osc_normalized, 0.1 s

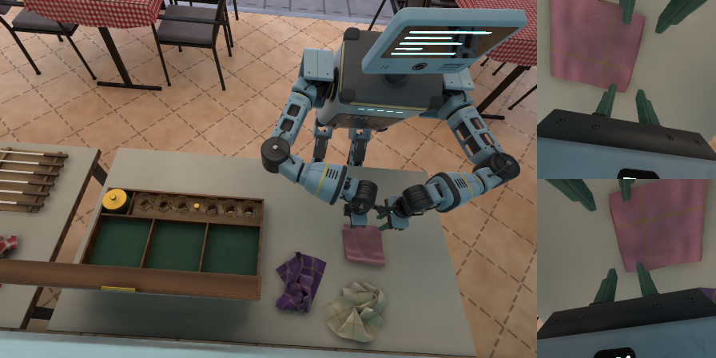R 508 -65 56, 1 14 -99, 100 -1 1, 34. L 509 43 59, 0 -14 -99, -100 0 0, 35. Base. Camera 918 -418 1022, -50 3 -86, -5 100 6

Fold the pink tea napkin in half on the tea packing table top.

[0.000, -0.008, -0.047, -0.014, -0.004, 0.001, 0.42, -0.003, 0.007, -0.048, 0.013, -0.005, 0.013, 0.26, 0.000, 0.000, 0.000]
